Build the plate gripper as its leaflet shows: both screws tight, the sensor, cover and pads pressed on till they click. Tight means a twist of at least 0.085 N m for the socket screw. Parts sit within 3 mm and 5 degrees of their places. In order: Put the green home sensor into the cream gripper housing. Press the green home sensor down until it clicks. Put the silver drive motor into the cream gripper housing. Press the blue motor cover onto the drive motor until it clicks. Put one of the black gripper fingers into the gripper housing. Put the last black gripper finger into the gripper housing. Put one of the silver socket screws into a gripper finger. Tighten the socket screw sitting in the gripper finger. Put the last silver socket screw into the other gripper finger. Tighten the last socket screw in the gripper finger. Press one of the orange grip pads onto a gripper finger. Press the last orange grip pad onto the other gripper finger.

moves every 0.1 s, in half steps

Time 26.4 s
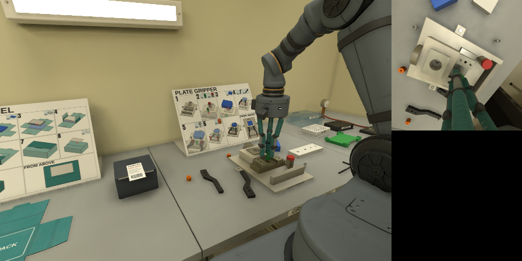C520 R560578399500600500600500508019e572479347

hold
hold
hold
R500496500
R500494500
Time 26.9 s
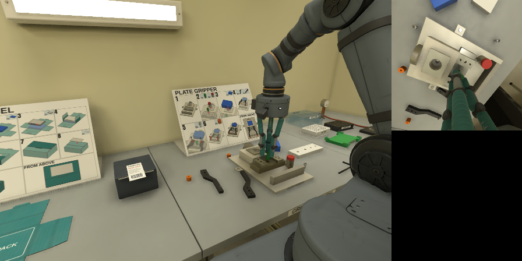C520 R560578399500600500600500508019e572479347

R500494500
hold
hold
hold
R500500500502500490500
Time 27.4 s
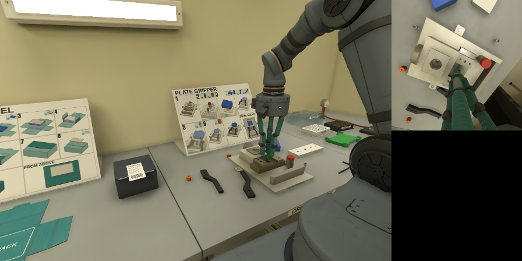C520 R560577399500600500600500508019e572479347

R497502499503500479500
R495502498502500472500
R496500500503500474500
R498500501501500484500
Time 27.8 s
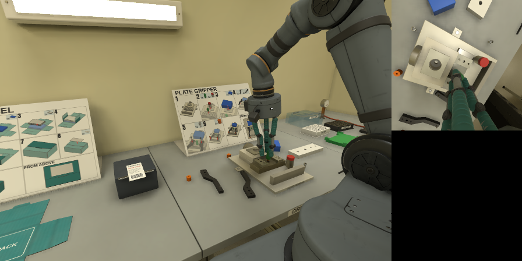C520 R559577399516599502598484508019e566478348

hold
hold
hold
hold
hold
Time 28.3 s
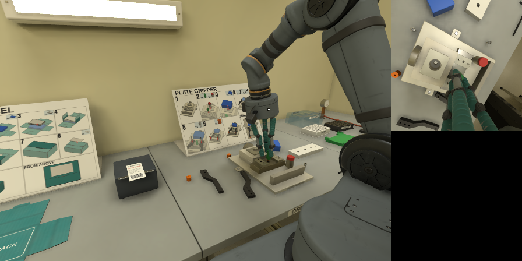C520 R559577399519598502598481508019e565479348

R503502501
R503506501
R500510500
R499510498
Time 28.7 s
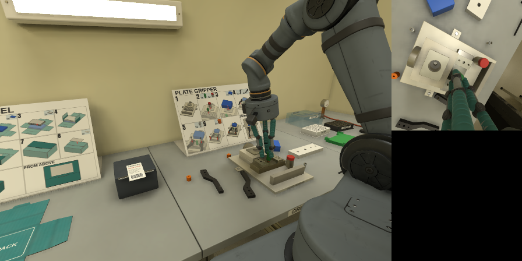C520 R559578399519598502598481508019e565479349

R499510498
R500506500
hold
hold
R500500500500500500510
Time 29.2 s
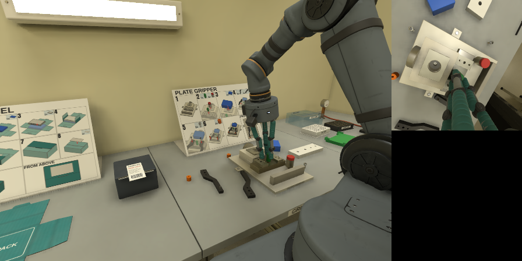C520 R559580399519598502598481508019e565479349

R500500500500500500508
hold
hold
R502502499501500506500
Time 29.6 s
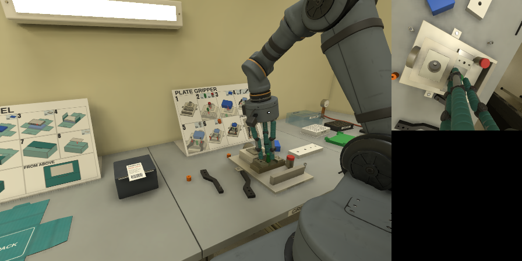C520 R559580399519598502598481508027e565479349

R506504499500500518500
R513504500497500526500
R514504502497500526500
R508504503498500519500
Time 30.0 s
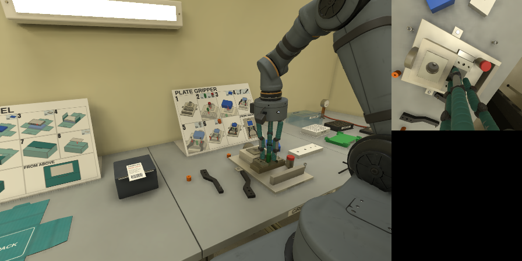C520 R561580399506600501600494508027e571479348

R503502501500500509500
hold
hold
hold
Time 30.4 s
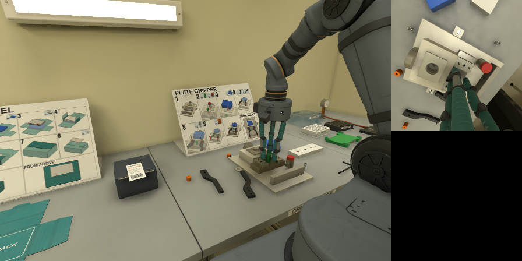C520 R562581399499600500600501508027e573479348

R500500500500500500480
hold
hold
hold
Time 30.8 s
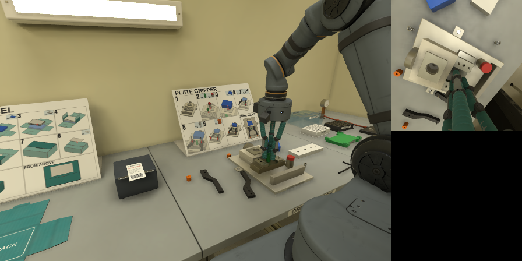C520 R562581399499600500600501508016e573479348

hold
hold
hold
hold
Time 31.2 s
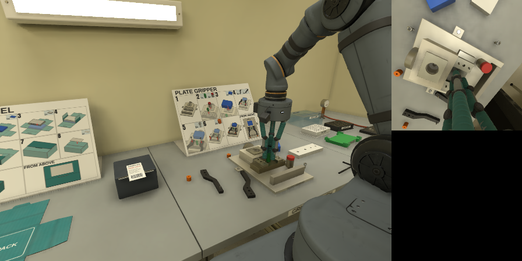C520 R562581399499600500600501508014e573479348

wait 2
R500506500
R500512500
R500518500
R500522500
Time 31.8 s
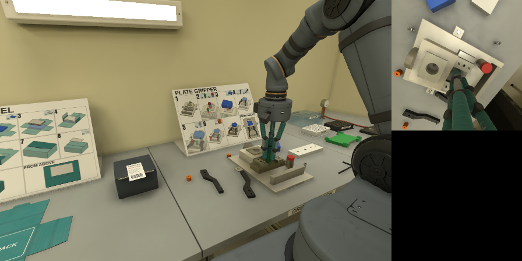C520 R562581399499600501600501508014e573479348

R500524500
R500526500
hold
hold
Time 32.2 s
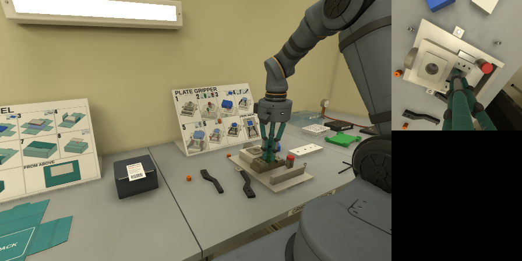C520 R562581399499600501600500508014e573479348

R500514500
R500506500
R500504500
hold
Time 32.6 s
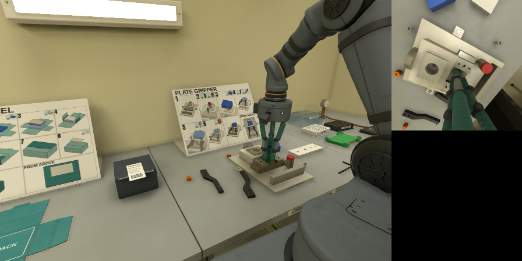C520 R562581399499600501600501508014e573479348

hold
R500500500
R500496500
hold
R500494500500500500510
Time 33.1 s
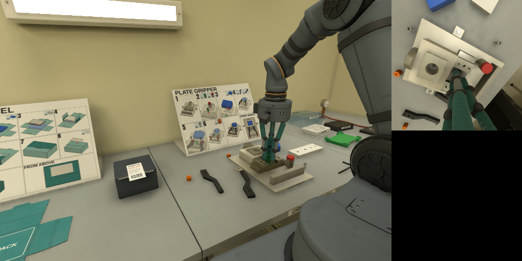C520 R562581399499600501600501508014e573479348

R500494500500500500508
hold
hold
hold
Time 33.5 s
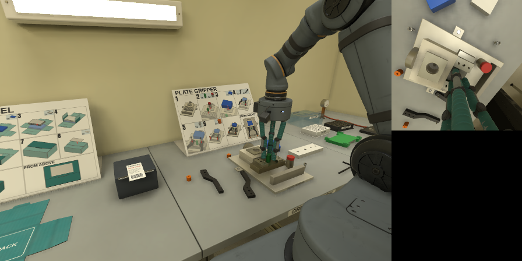C520 R562580399499600501600501508023e573479348

hold
R502482499
R506464499500498500530
R532456493509492500500
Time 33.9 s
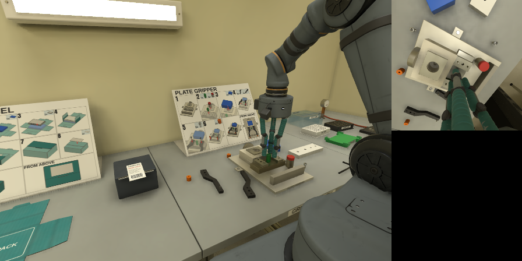C520 R562577399499600501600501509023e573478346

R560460487518486500500
R575476482512482501500
R569494482499480498500
R547512491488484497500
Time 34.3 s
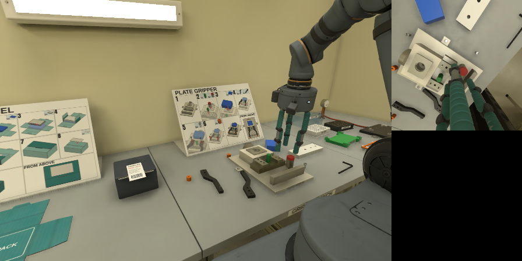C520 R576571395499600508598500521052e581475336

R522518494484490499500
R507514497488496499500
R502506499
hold
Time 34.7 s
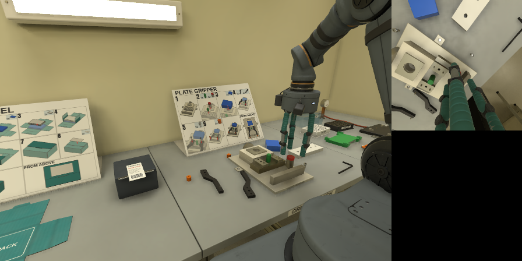C520 R579574395499600500597501525053e581477341

hold
hold
R500510500500500500491
R500518500499500498484
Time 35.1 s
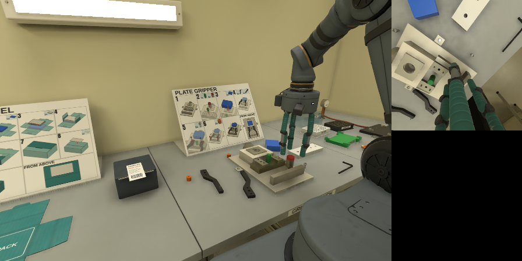C520 R579575395499600500597501525052e581477341

R500524500
R498526501500500500486
R500520500
R500514500
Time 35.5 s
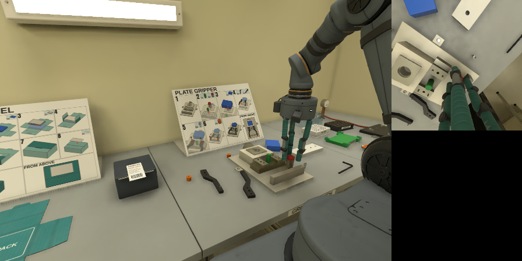C520 R579579395500600500597500525035e581478343

hold
hold
hold
R502500499500500500479
hold
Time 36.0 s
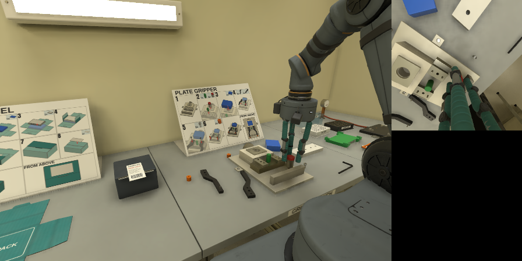C520 R579580395500600500597500525034e581478343

R500500500
hold
hold
hold
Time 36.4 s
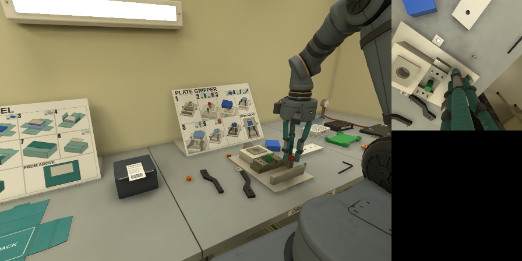C520 R579580395500600500597500525024e581478343

hold
hold
hold
hold
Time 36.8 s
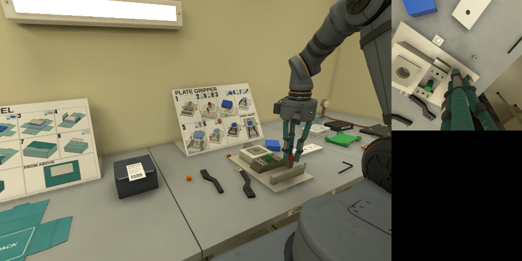C520 R579580395500600500597500525023e581478343

R499480503506502499500
R497456504516502501500
R488426512530504503500
R475408523540508505500
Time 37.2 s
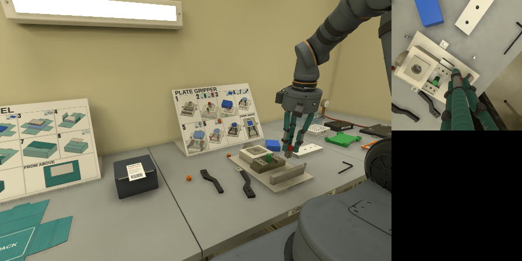C520 R577569397499599516597497522023e581474334

R451412541535510508500
R430436558520510510500
R416474569500510509500
R416506565482510504500e459526604
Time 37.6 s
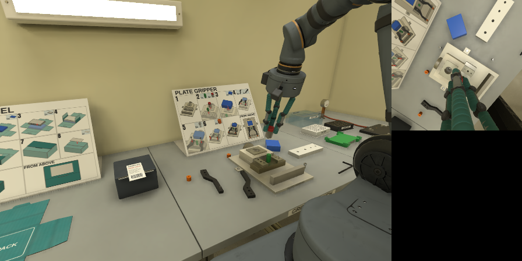C520 R564558407495596527599501515023e578473331

R438538546466510499500
R463558524459508493500
R483554510471506494500
R495536503484504494500
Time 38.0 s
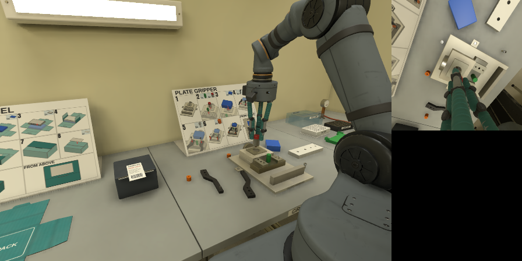C520 R554569414499600501600501509023e568481356

R503516496
R501506497
R500502500
hold
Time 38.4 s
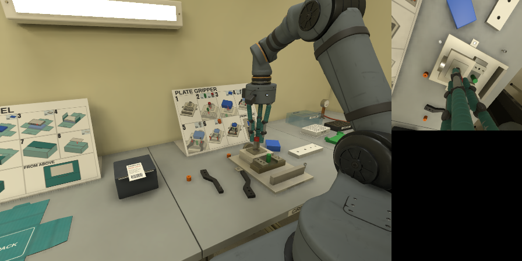C520 R555570414500600500600500508023e567482358

hold
R499500498
R499502498
R499502498
R499502498
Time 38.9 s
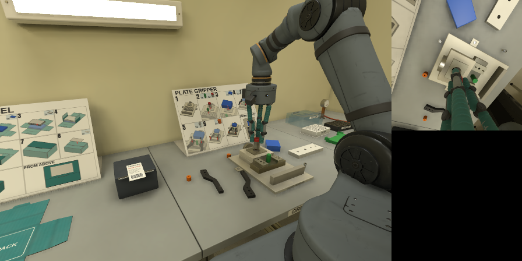C520 R555570413500600500600500508023e567482358

R500504500
R500508500
R500510500
R500510500
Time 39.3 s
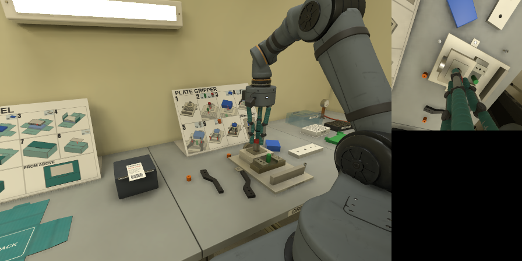C520 R555572413500600500600500508023e567483358

R502510499
R502510499
R500512500
R500512500
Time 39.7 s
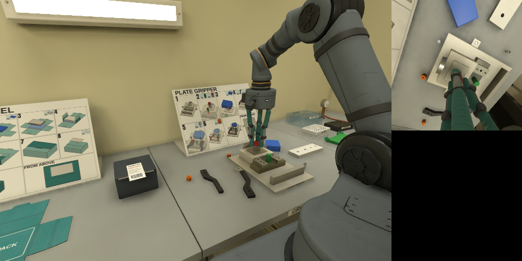C520 R555575413500600500600500508023e567483358

R500510500
R500508500
R500510500
R500512500
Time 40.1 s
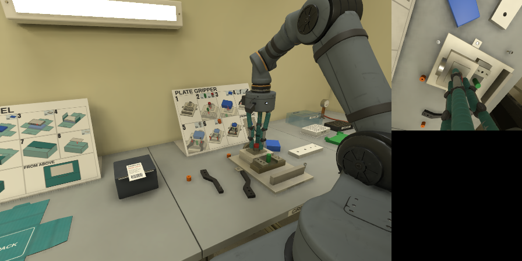C520 R555577413500600500600500508023e567484359

R500512500
R500510500
R500508500
hold
hold
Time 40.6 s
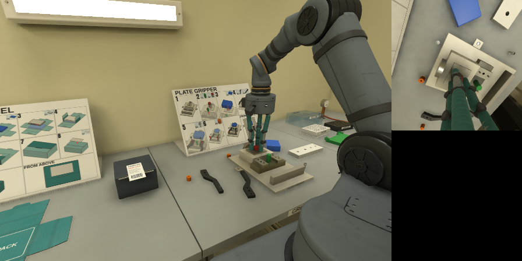C520 R555579413500600500600500508023e567484360

R500502500500500500510
R500502500500500500508
hold
hold
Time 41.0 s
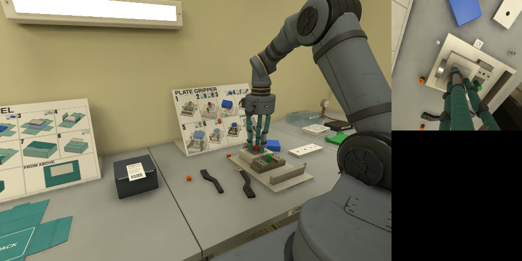C520 R555579413500600500600500508032e567484360

hold
hold
R500480500
R501462502503500501540
R510460515512502503540
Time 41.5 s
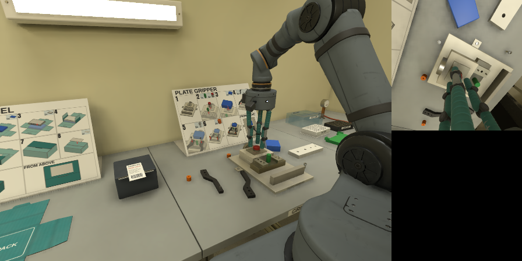C520 R555574414499600502600500508036e568483358

R524468531524506504540
R535482545537510507540
R539492554546512509540
R541496558548512508540
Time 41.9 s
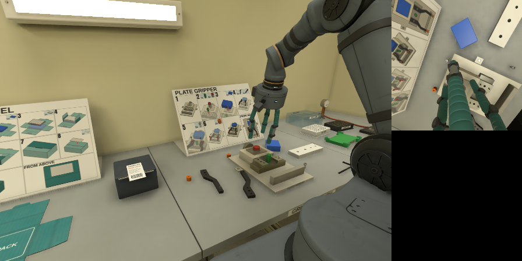C520 R562571424496595530600504501069e574480349

R541496558541514507540
R542498555526514508532
R541502553509514509500
R541508549491512518500
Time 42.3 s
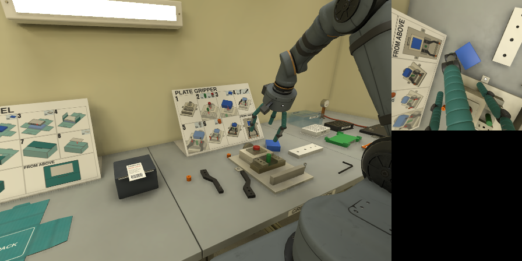C520 R571570435494590543599510492105e579481348

R535516545479508530500
R527520538471504541500
R521522530466502545500
R511526519470502543500
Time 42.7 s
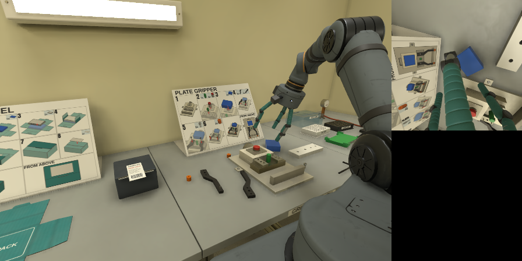C520 R577574443468592522592536483106e588493367

R505528511473502537500
R502522504483502524500
R498518501492502511500
R497512499497502504500
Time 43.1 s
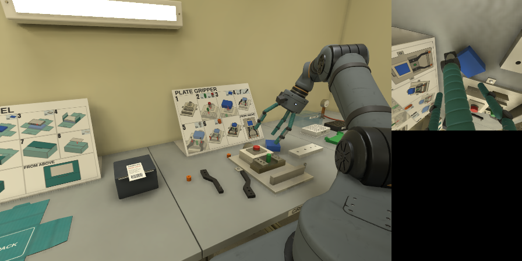C520 R577579444455588512585547478106e594506378

R500506500
R501504502500500500500
R500502500
hold
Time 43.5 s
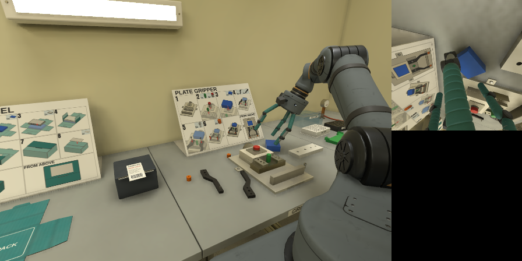C520 R577580444454588512585547478106e594507379

hold
R500510500
R501524502500500500492
R501534502
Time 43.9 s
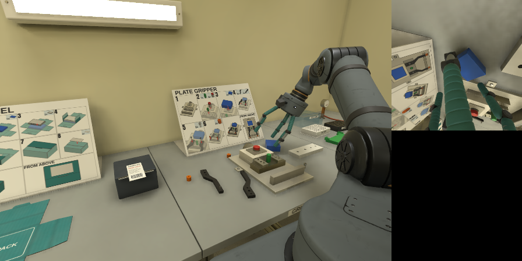C520 R577583444454588512585547478102e595507379

R500536500500500500491
R500528500
R500514500
R502506499
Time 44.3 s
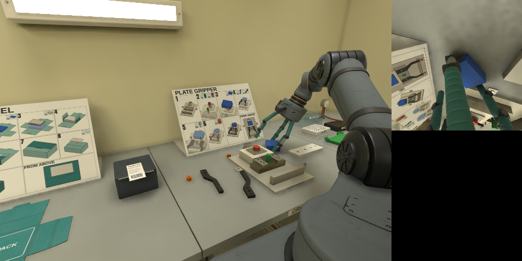C520 R577588444454588512585548478095e595509380

hold
hold
R500500500500500500483
hold
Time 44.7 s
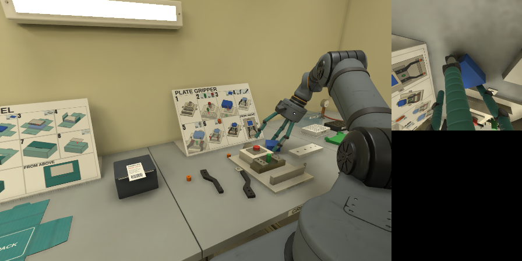C520 R577588444454588512585548478095e595509380

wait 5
R500500500500500500506
hold
hold
hold
hold
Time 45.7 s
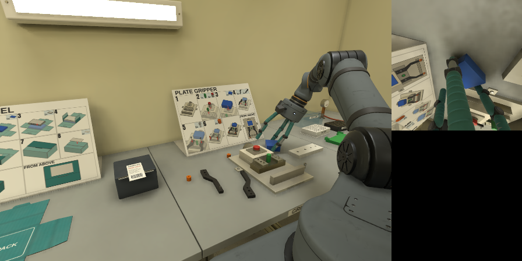C520 R577588444454588512585548478082e595509380

R500482500499502498490e500500496
R497460499498506496500e494484487
R494436492500520491500e481442465
R486422485503534483500
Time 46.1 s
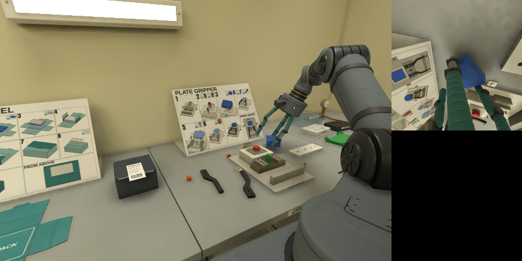C520 R577580443458589515585545471081e593504376

R469420468508544476500
R452430452512552474500
R441450437513556481500
R437470433513558489500
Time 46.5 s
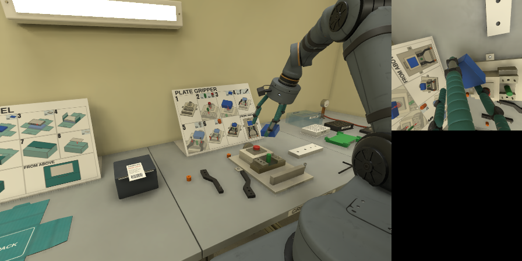C520 R568566434482592535575536444081e581481352

R435490434508552503500
R432506433504548513500
R445530446498538528500
R463546465495528536500
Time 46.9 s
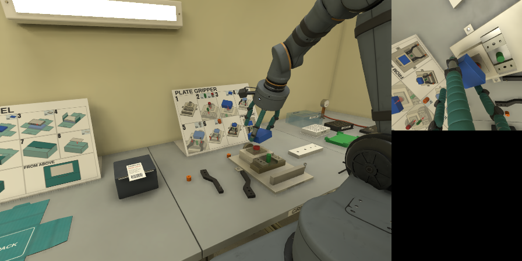C520 R554567420488589544549544424081e574474337

R486544485493516528500
R498532496497506512500
R500518500498502505500
R500508500
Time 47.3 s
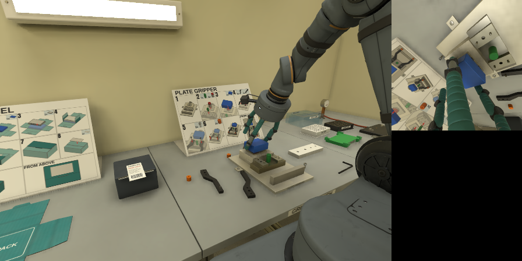C520 R552574418480588543537547420081e576476339

hold
hold
R500502500
hold
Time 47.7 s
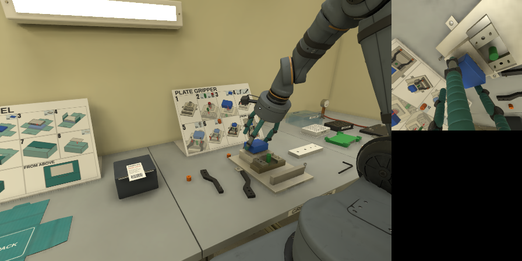C520 R552574418480588543537547420081e576476339

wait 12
R503500501
R504502500
R504502500500502500500
R502502499
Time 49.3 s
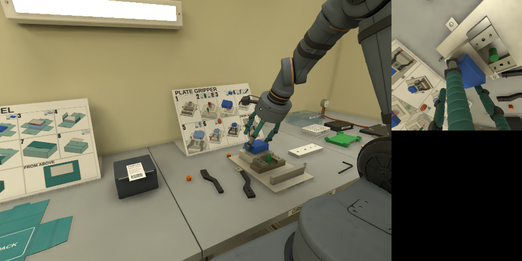C520 R553575418480588543536547420081e576476339

R500506500
R500508500
R500506500
hold
hold
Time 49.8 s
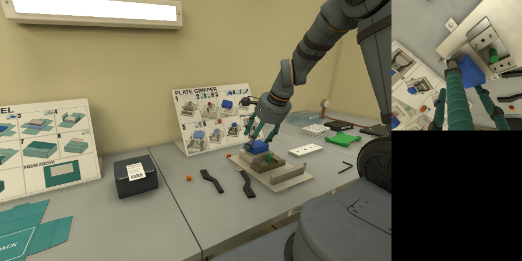C520 R553575418480588543536547420081e576476340

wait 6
R500510500
R500514500
R500520500
R499526498
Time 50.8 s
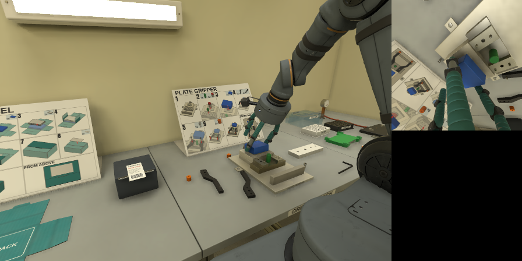C520 R553576418480588543536547419082e576476341

R501524497
R500524500
hold
R499520503
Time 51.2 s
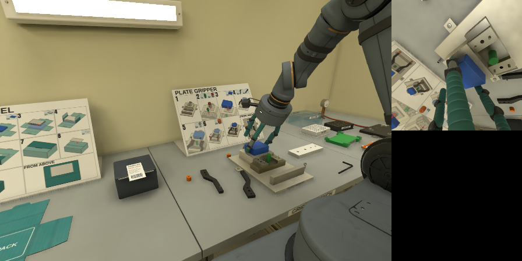C520 R553577418480588544536548420081e577477340

R499512503
R501504502
R501502502
hold
hold
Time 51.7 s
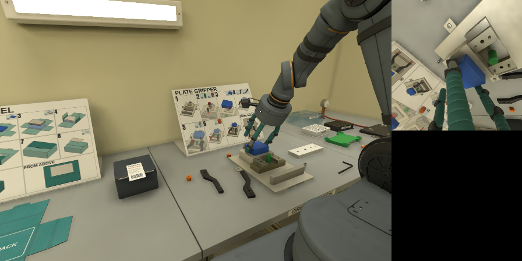C520 R553577418480588543536548420081e576476340

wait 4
R501500502
R501498502
R499496503
R499496503500500500512
hold
hold
